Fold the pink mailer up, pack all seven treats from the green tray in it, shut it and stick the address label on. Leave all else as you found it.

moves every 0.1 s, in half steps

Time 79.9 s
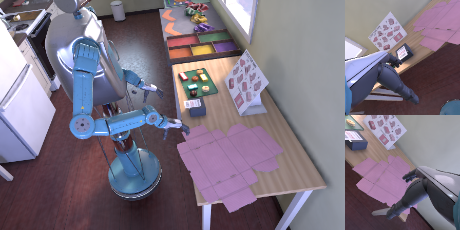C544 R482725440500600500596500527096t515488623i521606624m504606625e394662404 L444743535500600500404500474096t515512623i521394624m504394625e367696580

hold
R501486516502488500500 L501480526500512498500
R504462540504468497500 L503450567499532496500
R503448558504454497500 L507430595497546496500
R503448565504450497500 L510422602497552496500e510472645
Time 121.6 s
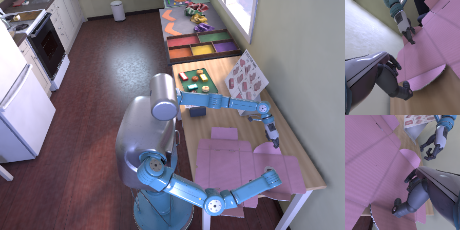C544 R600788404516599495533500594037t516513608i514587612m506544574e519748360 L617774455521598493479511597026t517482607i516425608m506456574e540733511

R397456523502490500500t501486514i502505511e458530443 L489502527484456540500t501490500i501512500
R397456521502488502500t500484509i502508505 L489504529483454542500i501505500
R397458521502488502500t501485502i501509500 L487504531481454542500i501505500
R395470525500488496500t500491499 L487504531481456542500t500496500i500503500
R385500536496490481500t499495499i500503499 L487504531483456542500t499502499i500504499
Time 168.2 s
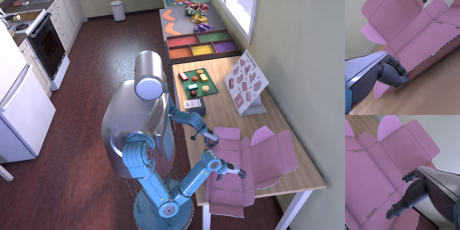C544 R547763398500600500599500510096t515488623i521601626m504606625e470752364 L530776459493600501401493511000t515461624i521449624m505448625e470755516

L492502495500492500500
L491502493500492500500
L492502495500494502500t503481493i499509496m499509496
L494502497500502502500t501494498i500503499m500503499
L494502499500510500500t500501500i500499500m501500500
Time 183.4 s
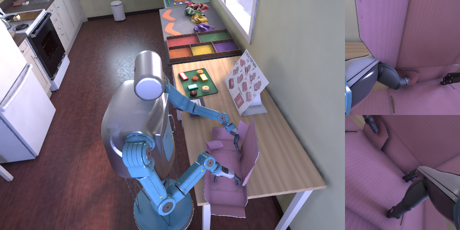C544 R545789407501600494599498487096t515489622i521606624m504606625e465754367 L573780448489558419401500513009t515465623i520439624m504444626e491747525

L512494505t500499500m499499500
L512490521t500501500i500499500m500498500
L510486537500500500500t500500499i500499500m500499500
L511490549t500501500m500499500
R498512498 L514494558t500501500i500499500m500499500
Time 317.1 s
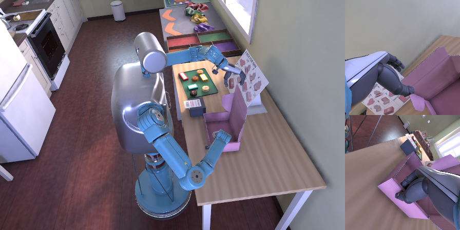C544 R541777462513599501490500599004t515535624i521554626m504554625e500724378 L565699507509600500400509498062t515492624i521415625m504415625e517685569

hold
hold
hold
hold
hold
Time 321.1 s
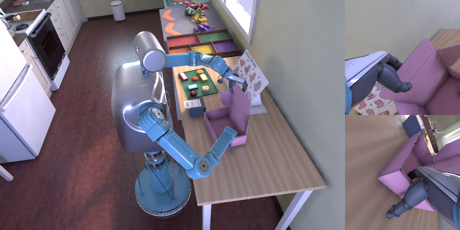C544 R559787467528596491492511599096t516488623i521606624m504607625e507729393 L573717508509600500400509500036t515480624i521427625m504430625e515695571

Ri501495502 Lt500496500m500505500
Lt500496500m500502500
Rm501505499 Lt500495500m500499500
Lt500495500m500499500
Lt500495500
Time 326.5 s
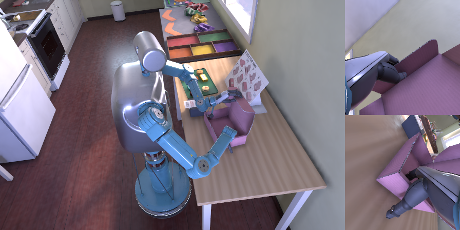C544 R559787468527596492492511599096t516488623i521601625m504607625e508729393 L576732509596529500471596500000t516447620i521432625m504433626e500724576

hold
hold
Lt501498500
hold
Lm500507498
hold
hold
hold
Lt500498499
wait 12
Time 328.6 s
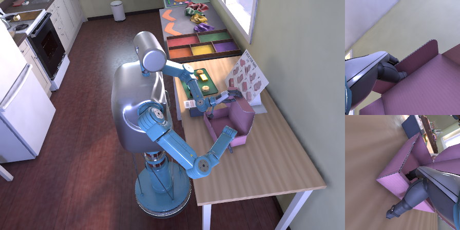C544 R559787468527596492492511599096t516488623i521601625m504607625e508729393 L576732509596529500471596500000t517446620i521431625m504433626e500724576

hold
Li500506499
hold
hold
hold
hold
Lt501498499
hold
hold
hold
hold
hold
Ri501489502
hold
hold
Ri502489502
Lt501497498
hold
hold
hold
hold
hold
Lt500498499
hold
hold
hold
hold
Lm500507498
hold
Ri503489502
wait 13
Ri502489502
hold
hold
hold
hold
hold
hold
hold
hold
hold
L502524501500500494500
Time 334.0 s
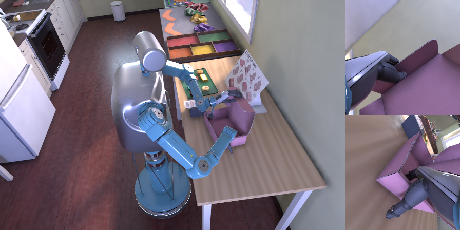C544 R559787468527596492492511599096t516488623i521601625m504607625e508729393 L576732509596529500471596500000t517446620i521432625m504433626e500724576

L500534500501500484500t501496498i499508498m500508498
Ri501489502 L498542499502500482500t501495498
L498540499500500481500
L498532499m500511497
L502522501500500500500i500508498m500511497
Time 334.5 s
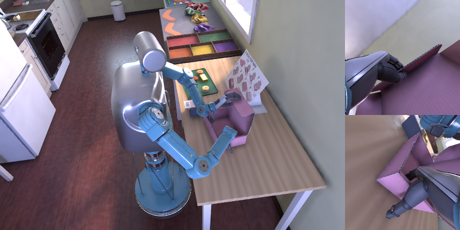C544 R559787468527596492492511599096t516488623i521601625m504607625e508729393 L575736508599512499488599500002t517447621i521431625m504429627e498729571

hold
Ri502488503
hold
Ri502489502
Ri502489502
Lm501513496
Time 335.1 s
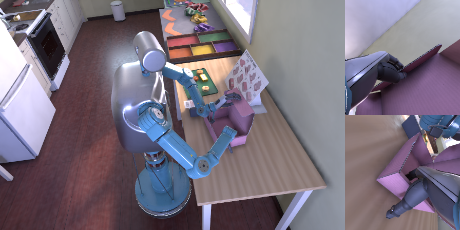C544 R559787468527596492492511599096t516488623i521601625m504607625e508729393 L575737508599512499488599500002t517447621i521431625m504429627e498729571

hold
hold
hold
hold
Ri503489502
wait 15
Ri502489502
hold
hold
hold
hold
hold
hold
hold
hold
L498500499500492513500t501496498i500505499m500509498
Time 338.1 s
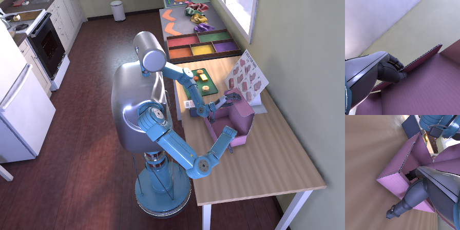C544 R559787468527596492492511599096t516488623i521601625m504607625e508729393 L575737509599513500487599500003t517447621i521431625m504429627e498729571

L494486498499484521500t500499500i500501500m500502500
L496474499499480523500t500501500i500499500m500499500e506494494
L498470499498480525500t500502500i500498500m500497500e511490493
L497462501494486542500t500503500i500498500m500496500e511482504
L496452501490494560500t500504500i500497500m500496500e516472514
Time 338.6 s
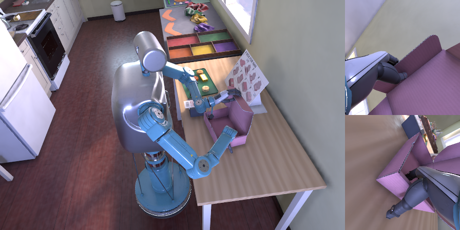C544 R559787468527596492492511599096t516488623i521601625m504607625e508729393 L573729509590542513459591493007t517450621i521429625m504427627e500727571

L488446498491500564500t499513502i500493500m500494499e522466510
R499514491t500508502i501489503m500496501 L477442492491502558500t499527503i500488500m500491499e527466496
R499504491493492502500t500509502i500493501m500494501 L458438488494502549500t499539502i500485500m500488499e529466482
R499492491496484505500i500495500m500495500 L441442486494502542500t499517502i500499500m500502499e528472474
R500482494498482506500i500498499m500496500 L442484495496510537500t499509500i500499500m500501499
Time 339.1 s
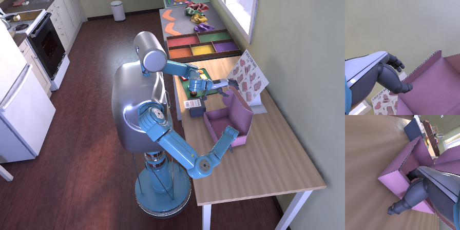C544 R559785467525596493484511598087t516496625i521594626m504601626e509728393 L562715506561579507422561490049t515482624i521417626m504419626e507718570

R497472497502482507500t499505500i500499499m500494500 L452530505499518534500t500504500i500496500m500497499
R484456492510488514500t499510500i500493500m500489500 L458552513499520534500t500511500i500487500m500488500
R474448485516496522500t500503500i500496500m500496500 L459556516497524533500t500516500i500483500m500483500
R479464487511500517500t500503500i500496500m500496500 L454572535500532532500t500517500i500485499m500484500
Rt500502500i500496500m500495500 L450588559505540529500m500491500e414500616
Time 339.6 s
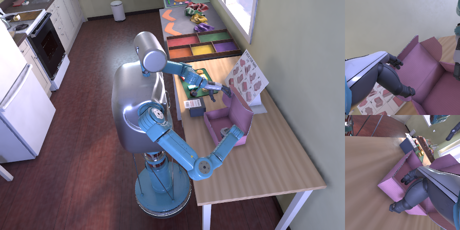C544 R554776465514599503477500597074t515503625i521590626m504593626e509724389 L548732512535594496407535513083t515498625i521398625m504401626e498722582

Rm500495500 L443596574506546527500i500499500m500498500e395480627
R501502503i500496500m500495500 L440596577504544527500i500502500m500503500e389466616
Rt500503500i500496500m500495500 L449580588504532520500i500504501m500504500
Ri500496500m500495500 L463564603504520514500i500504500
R499502502i500496500m500495500 L467556616502512511500i500504500
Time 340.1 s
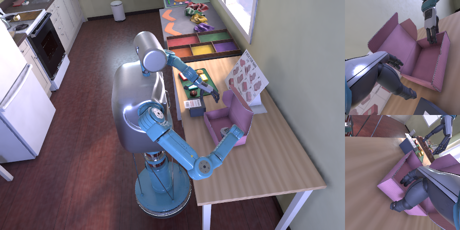C544 R554776466514599503477500597062t515507625i521583626m504585626e509724389 L535753536516599493411517541084t515502624i521402626m504404626e470713611

Rt500503500i500495500m500495500 L468548612503510510500
Ri500495500m500495500 L480528571
Rt500503500i500495500m500495500 L494512525
Rt500503500i500495500m500495500
Rt500503500i500494500m500494500
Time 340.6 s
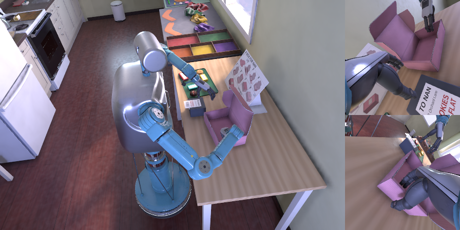C544 R554776466514599503477500597052t515510625i521576626m505577626e509724389 L531758549512599494412514545083t515502624i521404625m504404626e457703618

Rt500504500i500494500m500494500
Rt500504500i500494500m500494500
Rt500504500i500494500m500494500
Rt500505500i500494500m500494500
Rt500505500i500494500m499494500
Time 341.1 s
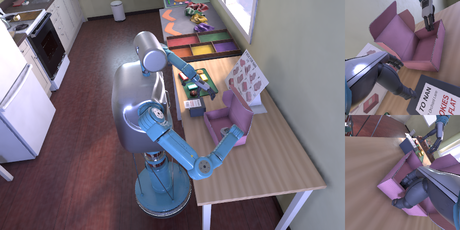C544 R554776466514599503477500597037t515516625i521567626m505568626e509724389 L531758549512599494411514544083t515502624i521404625m504404626e457703618

Rt500506500i500494500m499494500
Rt500506500i500494500m500494500
Rt500507500i500494500m500494500
Rt500507500i500494500m500494500
Rt500507500i500493500m500494500
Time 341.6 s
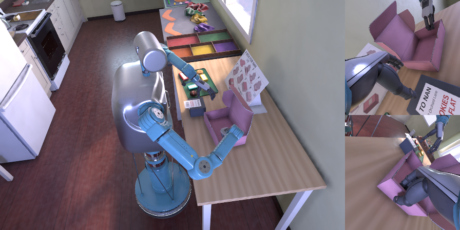C544 R554776466514599503477500597019t515525625i521558626m504559626e509724389 L531758549512599494411514544083t515502624i521404625m504404626e457703618

Rt500507499i500493499m500494499
Rt500507499i500498499m500494499
Rt500506500m500494500
Rt500502500
Rt500506498i500495499m500499499
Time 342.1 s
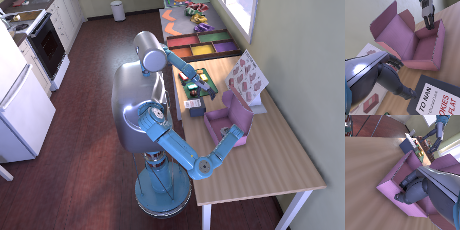C544 R554776466514599503477500597008t515531625i521555625m504553626e509724389 L531758549512599494411514544083t515502624i521404625m504404626e457703618

Rt501514495i499489497m501497497 Le492514497
Rt502521492i499486494m501495495 Le485530493
Rt502519493m501494496 Le482538490
Rt502520493i499487494m500493496 L500500500e484540486
Rm500493497 Le482544483
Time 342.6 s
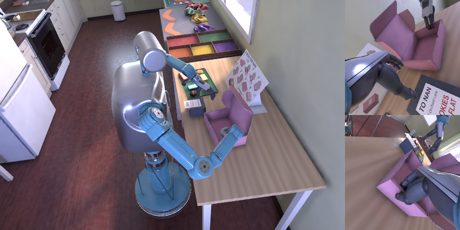C544 R554776466514599503477500597005t515533624i521552625m504553624e509724389 L531758549512599494412514545083t515502624i521404625m504404626e454710616

Le482550479
Le481554475
Le481560468
Le479564461
Le480568453
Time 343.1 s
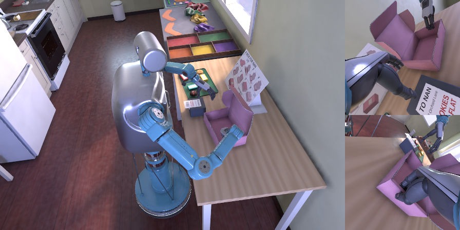C544 R554776466514599503477500597005t515533624i520552625m504553625e509724389 L531758549512599493412514544083t515502624i521404625m504404626e449725608

Le483568444
Le488570437
Le490568429
Le495552439
hold
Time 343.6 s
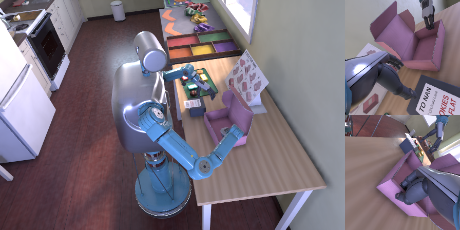C544 R554776466514599503477500597005t515533624i520552625m504553625e509724389 L531758549512599493412514544083t515502624i521404625m504404626e445742592

hold
hold
R485500493500504500500 L502506545501494503500t500501500i500499500m500499500
R469500485500508500500 L501510591502486505500e472478526
R456500487500512500500 L499514608502482507500e468476525
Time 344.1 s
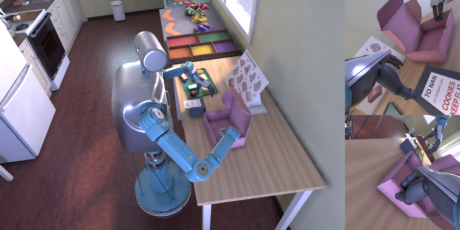C544 R550776464514599502481500598005t515533624i520552625m504553625e507724386 L531760561510599495408511539085t515503624i521403625m504403626e442740594

R451500494500514500500 L494518604502484507500e471476524
R455500495500512500500 L476524595504492508500e456472525
R461500497499510502500 L452530585504502508500e442470522
R475500498499506502500 L443532580504506508500
R490500499502502501500 L443532580504506508500
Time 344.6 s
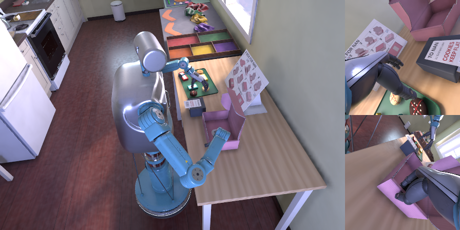C544 R540776463514599501490500599004t515533624i520552625m504552625e500724380 L521767585504600498407504537085t515503624i521403625m504403626e429733600

L445534581504506508500
R500500500500500500500 L447536575504506508500
L467522546
L489508515
hold
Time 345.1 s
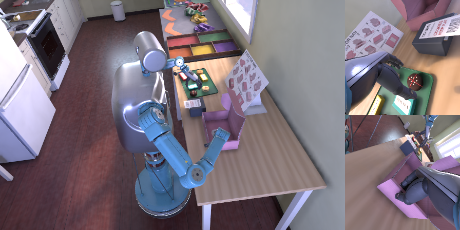C544 R540776463514599502490500599004t515533624i520552625m504552625e500724379 L513773598500600500408500540085t515503624i521403625m504403626e421728601

L500500500
hold
hold
hold
R501500498
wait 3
L496532499
L495562496
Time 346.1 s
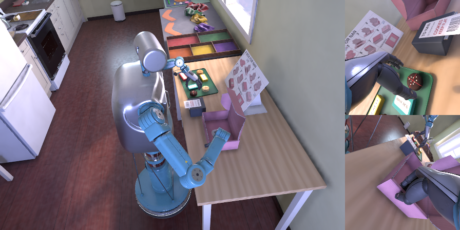C544 R540776463514599502490500599004t515533624i520552625m504552625e500724379 L512775598500600500408500540085t515503624i521403625m504403626e421729601

L497572497
L500564500
L502540501
hold
L498508499t500497500i499503500m500502500
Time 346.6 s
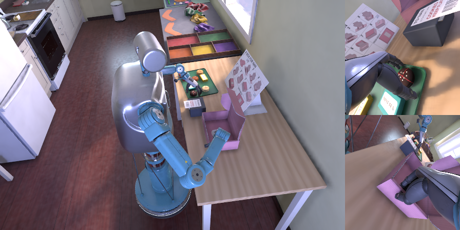C544 R540776463514599502490500599004t515533624i520552625m504552625e500724379 L512787598501600499408501540085t515503624i522403625m504403626e422733598

Lt500495500i499505500m500504500
Lt500495500
Lt500495500i500506500m500504500
Lt500495500i500507501m500505500
Lt500495500i500508501
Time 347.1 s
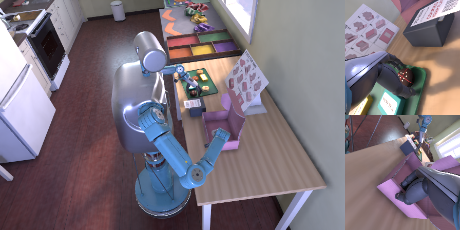C544 R540776463514599502490500599004t515533624i520552625m504552625e500724379 L513787598501600499408502540074t515496624i521404625m504410626e421733597

Lt500495500m500505500
Lt500495500m500505500
Lt500496500m500505500
Lt500496500m500505500
Lt500496500m500505500
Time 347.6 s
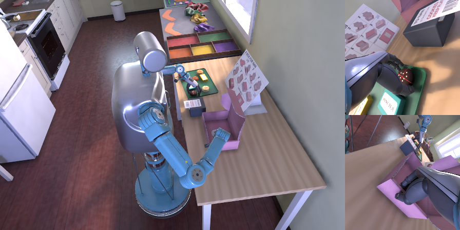C544 R540776463514599502490500599004t515533624i520552625m504552625e500724379 L513787598502600499408502540064t515490624i522404625m504417626e421733597

Lt500496500m500505500
Li500503501m500506500
Lt500501500m500501500
Lt500496500i499506501m500501499
Rt501519494i500486495m500495498 Lt500490499i499511501m500502499
Lt500485499i499514501m500505499
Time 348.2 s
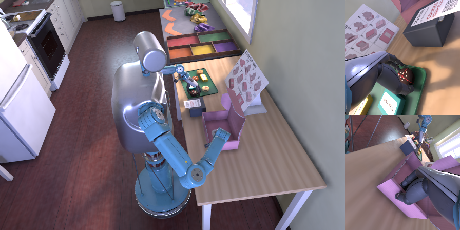C544 R540776463514599502490500599004t515533624i521552625m504552625e500724379 L513787598502600499408502540060t516487624i521404625m504419625e421733597

Lm500506499
Li500513501m500509499
Rt500520493i497488495 Lt500490498m501512498
Lt499490498i500506499
Rt500516495i498491496m500497498 L497496501t499489498m501513498
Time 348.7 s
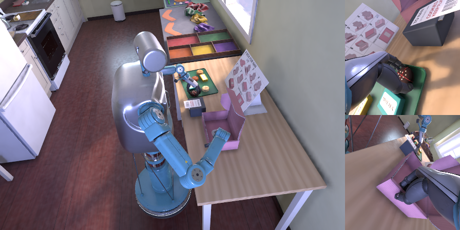C544 R540776463514599502490500600005t516532624i523552626m504552625e500724379 L512787598501600500408501540051t516484624i521417626m504418625e422733597

Rt500505499i500497499m500499500 L499454504t499488498
Rt500499500i501500500m500501500 L506412500t500487498i500502500m500511498
R500500500t500499500i500501500 L527412469499498497500
Rt500498500i500502500m500502500 L551440437498496495500e537510504
Rt500498500i500502500m500503500 L564458423498496493500e554524497
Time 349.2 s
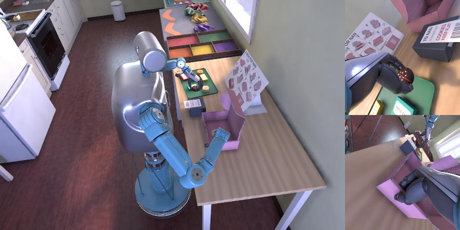C544 R540776463514599501490500599009t516530625i523553626m504553625e500724379 L518771592502600499408502538051t516484624i521418626m504419626e425730601

Rt500495500i500507500m500508500 L567462421496496492500e563526496
Rt500491500i500517500m500514500 L565460421496496492500e566526491
R501494498t500487499i499518499m500517500 L559460419496500492500e567526485
R495468496500502500500t499487499i498518499m500516500 L533474408495518490500
R491438495500504500500t499492500i498511500m500511500 L508488395493538489500
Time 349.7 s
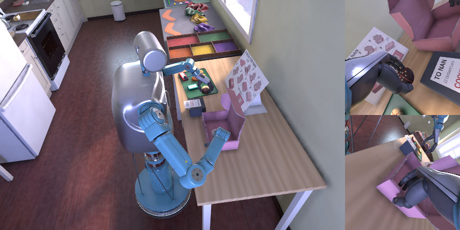C544 R540775463514599501490500599035t516520624i523570625m504569625e500723378 L533762572508600497408509538051t516484624i521418626m504419626e441737598

R487424494t500498500 L496496393493546489500
R488426485501504503500t500502500i499501500 L497500391493544489500
R505444455508514513500t500497500i500505500m500506500 L506502390497528497500t498487498
R526460422517524525500i500505500m500506500 L517502388501510503500e564540442
R539470403522526529500 L523502383504500506500
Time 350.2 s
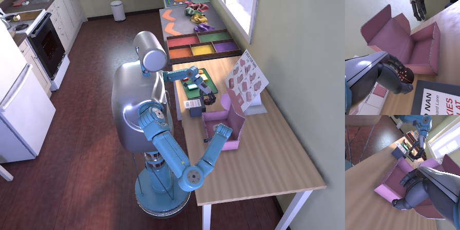C544 R540757453505600506501494600053t515513624i521581626m504581625e497714370 L534762539511599490425515565051t515484624i521418626m504419626e452743590

R542470400522526529500 L524502381504500506500
R544468403522528529500t500499500 L520502384504500506500
R548464415522528529500 L520504386504500506500
R570460456531528527500 L525504390504500506500
R593456500540530526500 L532506395504500506500e569498422
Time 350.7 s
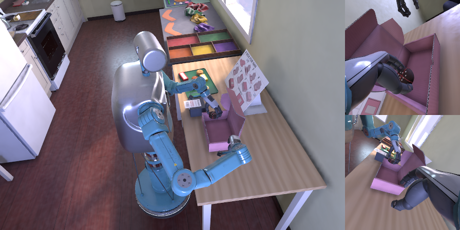C544 R550748432486595527527478594057t515511624i521582626m504583625e492708364 L539763511506600495425508565051t515484624i521418626m504419626e471749568

R602456522542532525500e552530547 L542514409504500506500e576480452
R595460524539532522500e548524546 L547520423504500506500e580462476
R558474516525520513500e528514531 L552522433503500503500e572460474
R521492507 L550530441503500503500e550474458
L531572464501500503500e510500465
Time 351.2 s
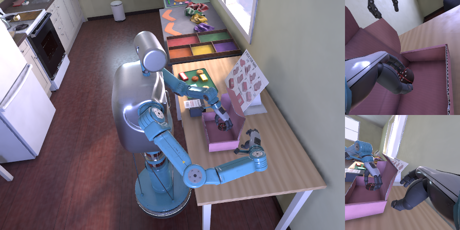C544 R571738437480578559553458574057t515511624i521582626m504583625e502713373 L552768487500600500424500566051t515484624i521418626m504419626e490742556

L511612487e477520486
L501600503
L499562502
L499528502
L499512502
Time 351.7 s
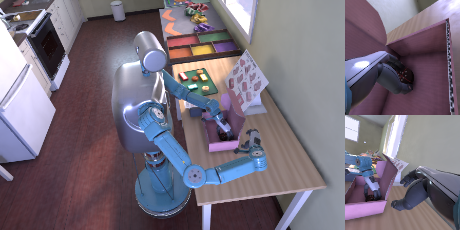C544 R571738437481579559553458574057t515511624i521582626m504583625e502714373 L553787485500600500425500566051t515485624i521418626m504419625e486745553

hold
hold
L500500500500500500500t500486498i499501500m501510498
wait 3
Lt500488499m501509499
Lt500495500i500501500m500504500
L497500501t500501500i500499500m500499500
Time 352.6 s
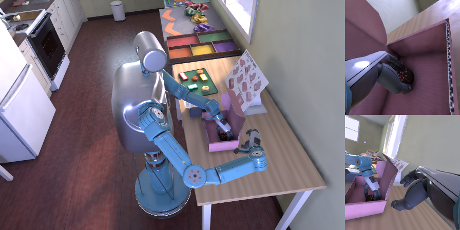C544 R571738437481579559553458574057t515511624i521582626m504583625e502714373 L553787485501600500425501566052t515485624i520418626m504419626e486745553

L497500501499500502500t500501500
Lt500502500i500498500m500498500
Lt500502500i500497500m500498500
Lt500505500i500495500m500496500
Lt500511500i500491500m500491500
Li500493500m500493500
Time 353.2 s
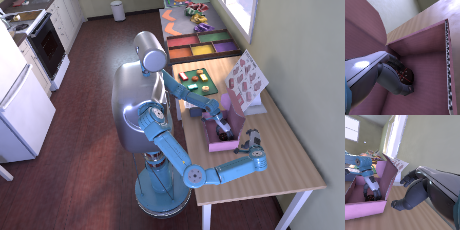C544 R571738437481579559553458574057t515511624i521582626m504583625e502714373 L553787485500600500425500566064t515491624i521412626m504413626e486745554

Li500497500
hold
hold
hold
L500496500
L499490502
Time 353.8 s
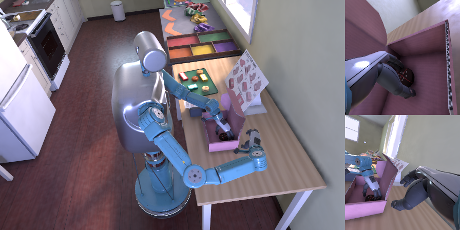C544 R571738437481579559553458574057t515511624i521582626m504583625e502714373 L553787485500600500425500566074t515498624i521409626m504409626e486745554

L499464502
L500434500
L501418498
L498420499t500502500i501498500m500498500
L482440521500500500500t500506500i501494500m500494500
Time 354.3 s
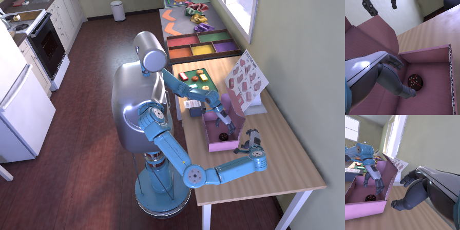C544 R571738437481579559553458574057t515511624i521582626m504583625e502714373 L552769485500600499425501566076t515499624i521408626m504408626e490742555

L462464550497500497500
L446478564496500494500i500496500
L444478565496500494500t500501500
L453484581497500497500
L467492603495500496500
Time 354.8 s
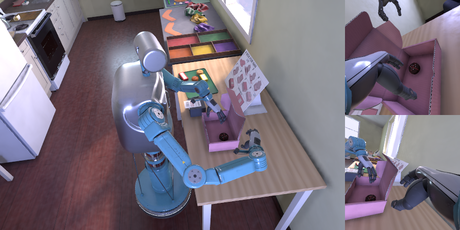C544 R571738437481579559553458574057t515511624i521582626m504583625e502714373 L540763505505600496425507565086t515504624i521402626m504403626e479744572

L473500616495500496500
L473504617496500494500
L475504616496500494500
L478500615496500494500
L478496613496500494500
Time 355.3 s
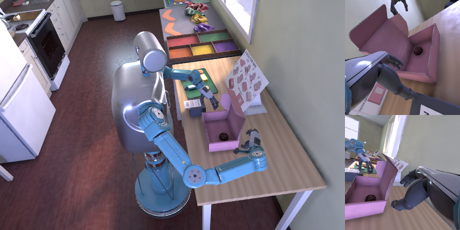C544 R571738437481579559553458574057t515511624i521582626m504583625e502714373 L534763536511599491425514565086t515504624i521403626m504403626e459735598

L477494611495500496500
L488496610498484499500
L503500609502466505500
L510502607507456511500
L510502607507454511500
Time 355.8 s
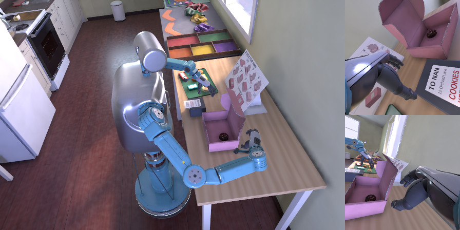C544 R571738437481579559553458574057t515511624i521582626m504583625e502714373 L533762565510599494411511545086t515504624i521403626m504403626e444719612

L484510598505470510500
L453520588506490508500
L443524574504500506500
L450522561502502505500e467430516
L454522554502504507500e454486497
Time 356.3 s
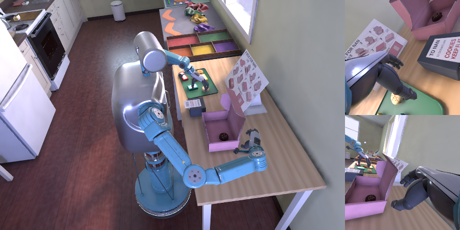C544 R571738437481579559553458574057t515511624i521582626m504583625e502714373 L522767586504600498408505538086t515504624i521403626m504403626e435699619

L446528564504504508500e444520483
L443530574504504508500
L459520552
L485508520
hold
